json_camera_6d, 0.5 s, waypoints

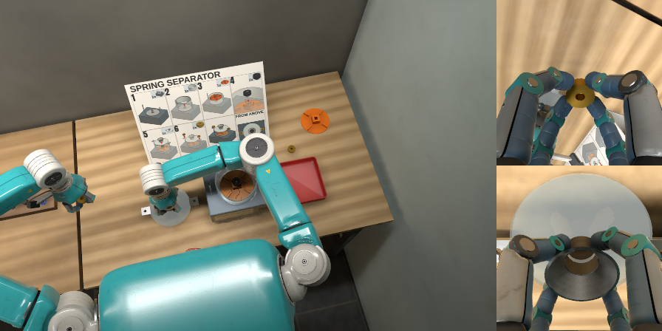R -254 125 1270, 0 41 91, 84 49 -22, 29, tips 0 -20 124, 23 0 123, 0 23 123, -20 0 123. L -463 93 1105, 1 40 92, -99 -15 7, 20, tips 0 17 122, 16 0 122, 0 -17 122, -18 0 122. Base. Camera 1246, -1 -40 -92
{"right": {"position": [-0.254, 0.125, 1.270], "rotation": [0.541, -0.769, 0.340, 0.841, 0.493, -0.222], "gripper": 0.029, "thumb": [0.000, -0.020, 0.124], "index": [0.023, 0.000, 0.123], "middle": [0.000, 0.023, 0.123], "ring": [-0.020, 0.000, 0.123]}, "left": {"position": [-0.463, 0.093, 1.105], "rotation": [-0.166, 0.903, -0.395, -0.986, -0.148, 0.074], "gripper": 0.020, "thumb": [0.000, 0.017, 0.122], "index": [0.016, 0.000, 0.122], "middle": [0.000, -0.017, 0.122], "ring": [-0.018, 0.000, 0.122]}, "base": [0.000, 0.000, 0.000]}

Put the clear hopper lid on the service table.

{"right": {"position": [-0.254, 0.129, 1.277], "rotation": [0.541, -0.769, 0.340, 0.841, 0.493, -0.222], "gripper": 0.014, "thumb": [0.001, -0.007, 0.118], "index": [0.000, 0.004, 0.112], "middle": [0.005, 0.000, 0.112], "ring": [-0.005, 0.004, 0.116]}, "left": {"position": [-0.463, 0.093, 1.105], "rotation": [-0.166, 0.903, -0.395, -0.986, -0.149, 0.074], "gripper": 0.005, "thumb": [0.001, 0.000, 0.112], "index": [-0.004, 0.003, 0.111], "middle": [0.004, 0.005, 0.109], "ring": [0.003, 0.003, 0.111]}, "base": [0.000, 0.000, 0.000]}
